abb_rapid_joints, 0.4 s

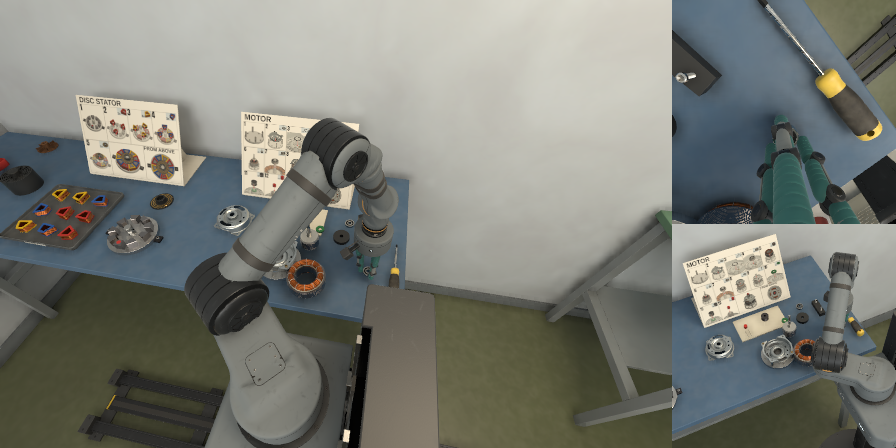R joints 44 83 50 105 -7 28 -43, -54 -411 28, 0 -1 -100, -100 2 0, 29. Torso joints 855. Base. Camera -47 91 815, 12 -64 -76, -98 -18 0
MoveAbsJ [44.3,82.6,50.1,104.8,-7.2,28.5,-43.1], vmax, fine, tool0;
g_MoveTo 29.5;
Set_torso [854.9];
Set_base [0.0,0.0,0.0];

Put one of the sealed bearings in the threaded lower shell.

MoveAbsJ [35.4,80.9,39.2,111.2,-9.2,34.1,-34.0], vmax, fine, tool0;
g_MoveTo 15.0;
